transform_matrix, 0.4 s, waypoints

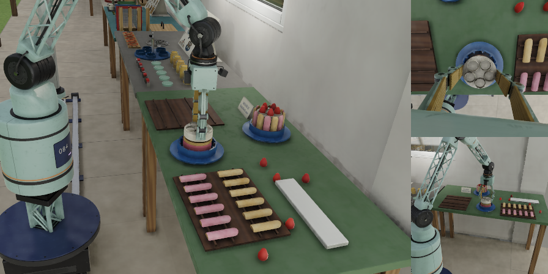R 729 -58 102, 0 0 -100, 37 -93 0, 101. Base. Camera 1003 -1291 743, -17 86 -47, 97 23 7
matrix: 0.929 0.370 -0.002 0.729 0.370 -0.929 0.002 -0.058 -0.001 -0.003 -1.000 0.102; gripper: 0.101
base: 0.000 0.000 0.000

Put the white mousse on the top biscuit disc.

matrix: 0.929 0.370 -0.001 0.729 0.370 -0.929 0.002 -0.058 -0.001 -0.002 -1.000 0.098; gripper: 0.099
